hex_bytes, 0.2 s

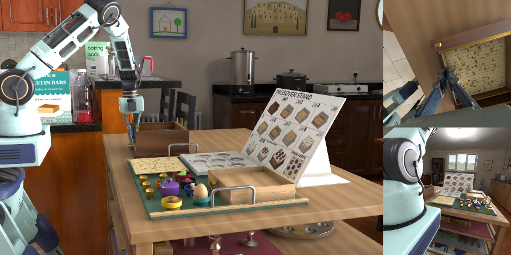R -236 333 1574, 5 100 0, 97 -5 25, 4. Base. Camera 376, 0 17 98, 100 -1 0

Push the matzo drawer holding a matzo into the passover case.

7FD80F802813806801DDA800800800
